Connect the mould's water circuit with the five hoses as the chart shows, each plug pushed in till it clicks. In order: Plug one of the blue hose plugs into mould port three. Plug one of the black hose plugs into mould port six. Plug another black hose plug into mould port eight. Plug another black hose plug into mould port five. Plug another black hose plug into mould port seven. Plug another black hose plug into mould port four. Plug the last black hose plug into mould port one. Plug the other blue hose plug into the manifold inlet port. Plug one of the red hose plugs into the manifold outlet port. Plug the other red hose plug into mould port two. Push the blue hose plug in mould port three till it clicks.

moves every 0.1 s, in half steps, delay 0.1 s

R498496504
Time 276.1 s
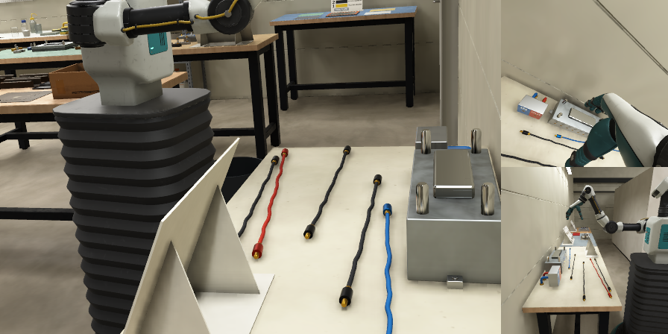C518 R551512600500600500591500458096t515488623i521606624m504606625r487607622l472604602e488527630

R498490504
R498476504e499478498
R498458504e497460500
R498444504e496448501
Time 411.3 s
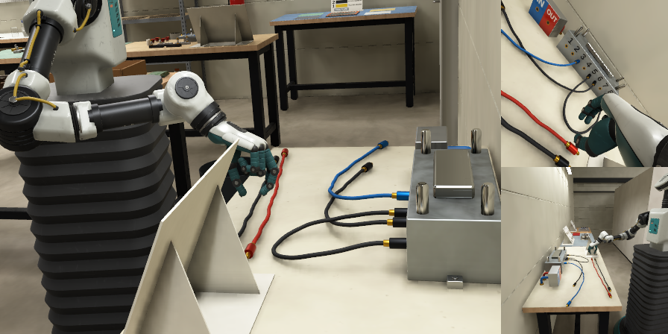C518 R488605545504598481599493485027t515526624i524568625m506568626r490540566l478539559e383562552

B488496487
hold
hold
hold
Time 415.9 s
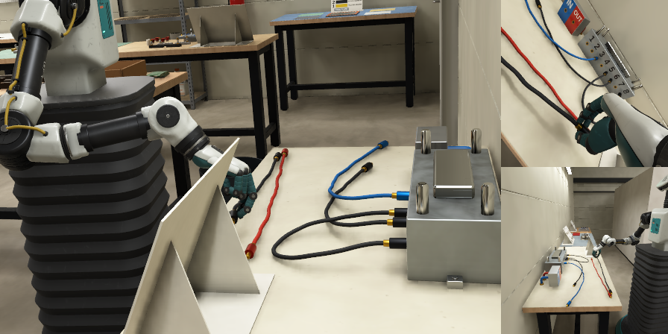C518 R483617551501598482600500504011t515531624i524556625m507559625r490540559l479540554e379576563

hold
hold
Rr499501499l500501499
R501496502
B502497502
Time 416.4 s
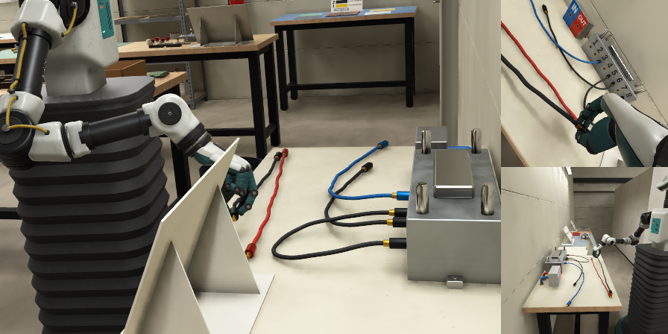C518 R484616552501598482600500506011t515532624i524556625m507559626r490542557l478541552e380575563

Rr500501499l500500499 B510489507
B521477515
B530467522
B536461527
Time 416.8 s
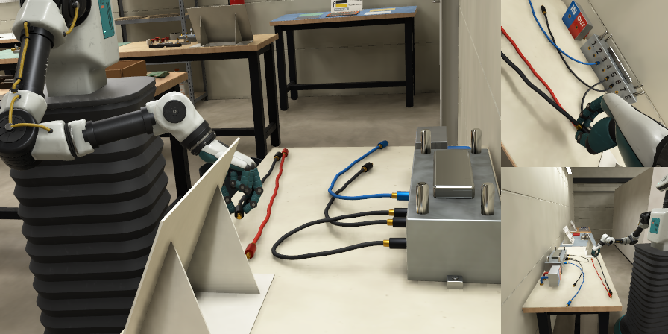C518 R491615549502598482600500509011t515532624i524557625m507559626r490542556l478542551e391575553

B538459527
B535461526
B530467522
B520478515
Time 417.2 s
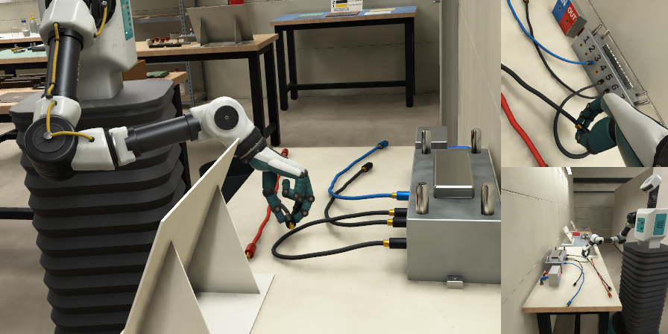C518 R513617538502599483599500516011t515532624i524557625m507559626r490543556l478542551e407575539

B509490507
hold
hold
hold
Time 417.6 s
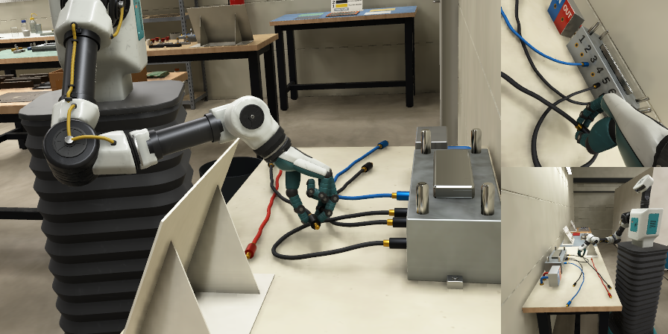C518 R520616536503598482598500519011t515532624i524557625m507559626r490543556l478542551e415575533

hold
hold
hold
hold
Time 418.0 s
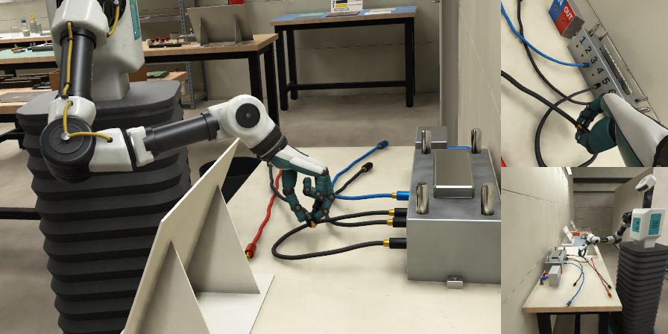C518 R520616536503598483598500519011t515532624i524557625m507559626r490543556l478542551e415575533

hold
R506496499498488500500
R515496493497474503500
R525496484497460505500
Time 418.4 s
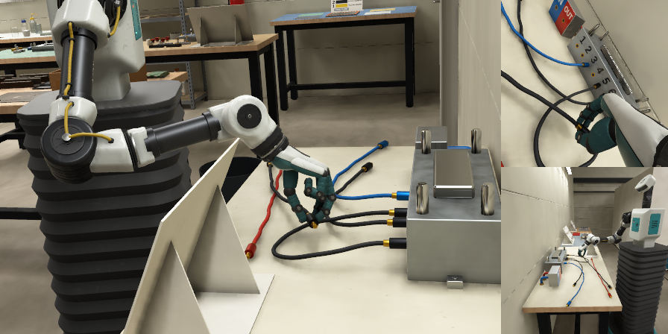C518 R520616536503598482598500521011t515532624i524557625m507559626r490543556l478542551e416575533

R529498481497454505500
R530498479495448505500
R531496481493446506500
R531494483493444504500
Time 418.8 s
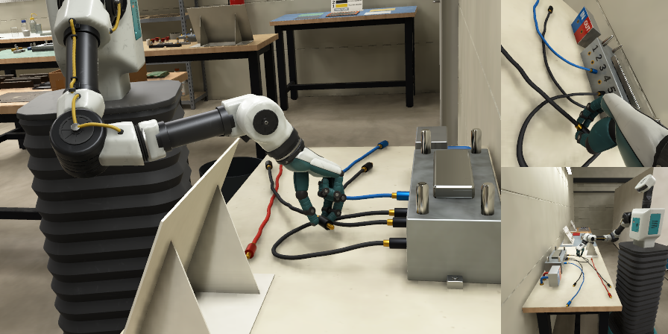C518 R525617531506598481587505549011t515532624i524557625m507559626r490543556l478542551e423571529

R531496483493446504500
R531498481493446504500
R533496480492448502500
R533496482494452501500
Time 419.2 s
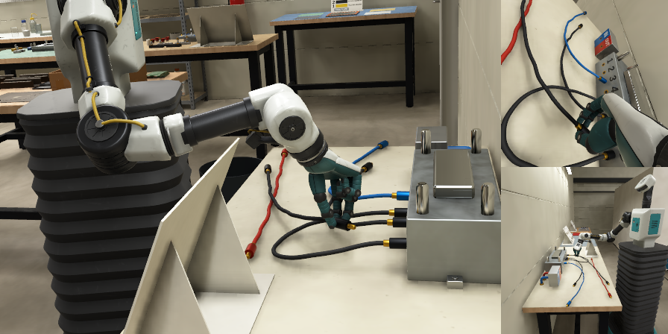C518 R532616527511597479559511580011t515532624i524557625m507559626r490543556l478542551e439571532

R533498484494458501500
R534500486496466501500
R534502488496472499500
R533502491498480498500
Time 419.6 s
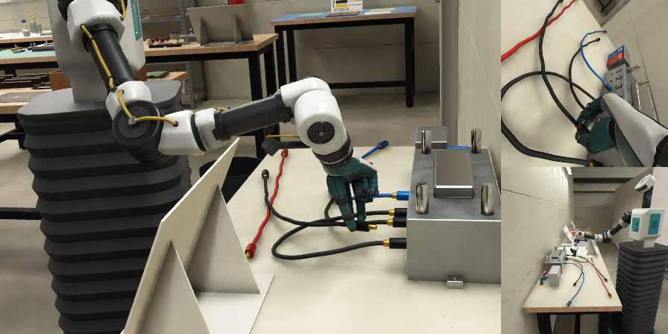C518 R539617524516597480538513592011t515532624i524557625m507559626r490543556l478542551e450570536

R529502494498484500500
R518498498
hold
hold
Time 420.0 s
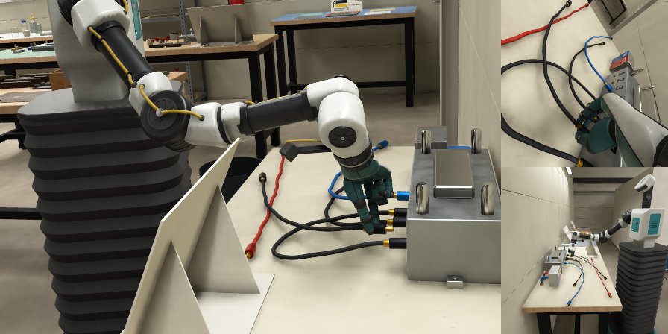C518 R545618522518596481527514595011t515532624i524557625m507559626r490543556l478542551e461567541

R496496501
hold
R502500500499496496500
R508504498496492491500
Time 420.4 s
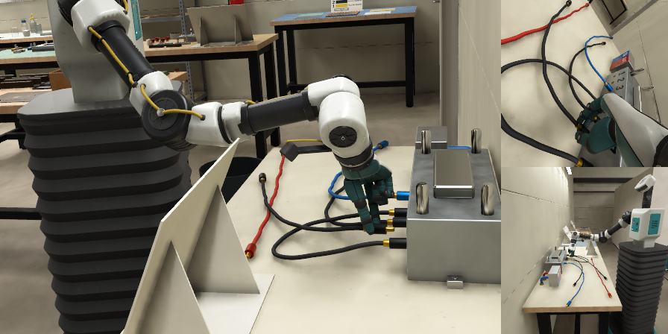C518 R545618522518596480527514595011t515532624i524557625m507559626r490543556l478542551e461567541

R509506496495490489500
R509506496496490491500
R512502497499492494500
R512498499
